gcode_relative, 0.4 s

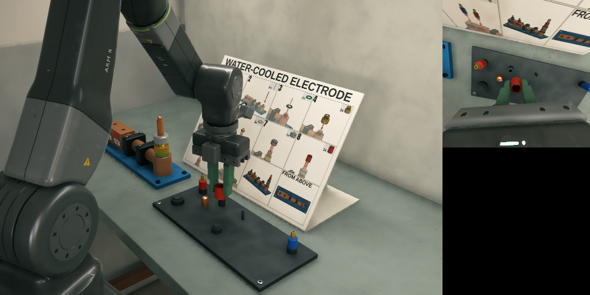R 475 49 70, 0 0 -100, 14 -99 0, 23. Base. Camera -155 -508 555, 68 60 -42, 66 -75 0

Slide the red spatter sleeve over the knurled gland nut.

G91 G1 X11.6 Y68.6 Z52.8 A0.3 B0.3 C-5.4 S0.9
